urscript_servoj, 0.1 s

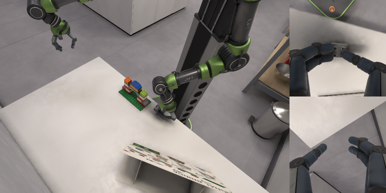R joints 0 51 24 -1 -115 -1, 646 -227 963, -1 0 -100, 100 1 -1, 46, tips 0 -33 146, 12 31 146, -12 31 146. L joints -10 -26 93 -27 -97 -40, 208 249 772, -1 0 -100, -59 80 0, 15, tips 0 16 129, 12 -16 131, -12 -16 131. Torso joints 776. Base. Camera 567 662 1629, -28 -54 -80, -94 33 11
servoj([0.0071, 0.8937, 0.4142, -0.0145, -2.0149, -0.0160]) # right
rq_move(161) # right
set_thumb([0.000, -0.033, 0.146]) # right
set_index([0.012, 0.031, 0.146]) # right
set_middle([-0.012, 0.031, 0.146]) # right
servoj([-0.1679, -0.4510, 1.6216, -0.4671, -1.7014, -0.7019]) # left
rq_move(225) # left
set_thumb([0.000, 0.016, 0.129]) # left
set_index([0.012, -0.016, 0.131]) # left
set_middle([-0.012, -0.016, 0.131]) # left
set_torso([0.776])
set_base([0.000, 0.000, 0.0000])

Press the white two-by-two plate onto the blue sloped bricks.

servoj([0.0071, 0.8909, 0.4197, -0.0146, -2.0174, -0.0160]) # right
set_thumb([0.000, -0.033, 0.145]) # right
set_index([0.012, 0.030, 0.146]) # right
set_middle([-0.012, 0.030, 0.146]) # right
servoj([-0.2480, -0.4994, 1.7976, -0.4919, -1.8015, -0.7870]) # left
rq_move(255) # left
set_thumb([0.000, 0.012, 0.127]) # left
set_index([0.012, -0.012, 0.129]) # left
set_middle([-0.012, -0.012, 0.129]) # left
set_base([0.000, 0.000, -0.0002])
